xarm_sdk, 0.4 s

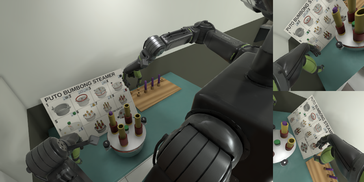R 454 21 1072, 0 0 -100, 86 52 0, 30, tips 15 24 124, 24 69 126, 6 69 126, -10 40 66, -21 39 59. L 369 369 972, 0 0 -100, -93 36 0, 41, tips 15 -19 124, 23 -75 125, 6 -75 125, -10 -40 66, -22 -39 60. Base. Camera 11 356 1470, 61 -49 -62, -66 -75 -6
right.set_servo_cartesian([454.2, 21.0, 1072.4, -180.0, 0.2, 121.1])
right.set_gripper_position(267)
right.move_thumb(15.0, 24.2, 124.0)
right.move_index(24.0, 69.3, 125.5)
right.move_middle(6.0, 69.4, 125.5)
right.move_ring(-9.7, 40.4, 65.6)
right.move_little(-21.1, 39.2, 59.3)
left.set_servo_cartesian([368.7, 368.5, 972.0, -179.9, 0.1, -110.8])
left.set_gripper_position(359)
left.move_thumb(15.1, -19.3, 124.0)
left.move_index(23.4, -74.7, 125.3)
left.move_middle(6.5, -75.0, 125.0)
left.move_ring(-9.7, -40.0, 66.5)
left.move_little(-21.5, -39.4, 60.0)
base.move(0.0, 0.0, 0.0)

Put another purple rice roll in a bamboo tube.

right.set_servo_cartesian([488.9, -47.3, 1046.7, -179.9, 0.0, 118.3])
right.set_gripper_position(268)
right.move_thumb(15.0, 24.3, 124.0)
right.move_index(24.0, 69.2, 125.5)
right.move_middle(6.0, 69.9, 125.6)
right.move_ring(-9.8, 39.7, 66.3)
right.move_little(-20.9, 39.2, 59.3)
left.set_servo_cartesian([368.8, 368.8, 972.2, -180.0, 0.2, -110.8])
left.set_gripper_position(361)
left.move_thumb(15.2, -19.1, 124.1)
left.move_index(23.4, -73.9, 124.8)
left.move_middle(6.0, -75.0, 125.1)
left.move_ring(-9.7, -40.5, 66.1)
left.move_little(-21.4, -38.9, 59.7)
base.move(0.1, -0.2, 0.0)
